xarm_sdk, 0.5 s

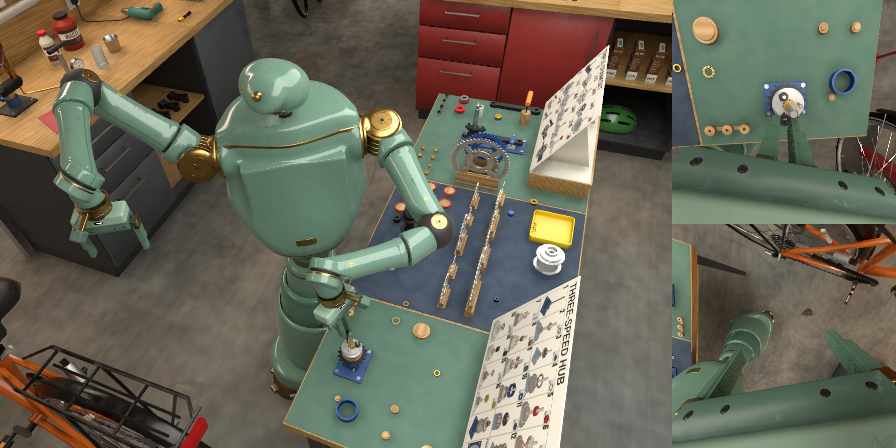R 306 -420 1269, 0 0 -100, 0 -100 0, 110. L 446 67 993, 15 14 -98, 70 -71 0, 12. Base. Camera 1147 38 2143, -68 4 -73, 13 99 -8
right.set_servo_cartesian([305.8, -419.6, 1269.0, -180.0, -0.2, 0.2])
right.set_gripper_position(850)
left.set_servo_cartesian([445.9, 67.3, 993.0, 179.9, -11.7, 44.8])
left.set_gripper_position(94)
base.move(0.0, 0.0, 0.0)

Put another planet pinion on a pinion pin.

right.set_servo_cartesian([305.6, -419.5, 1269.1, -180.0, -0.2, 0.2])
left.set_servo_cartesian([446.8, 65.6, 975.6, 179.8, -11.7, 44.8])
left.set_gripper_position(56)
base.move(0.1, 0.2, 0.0)
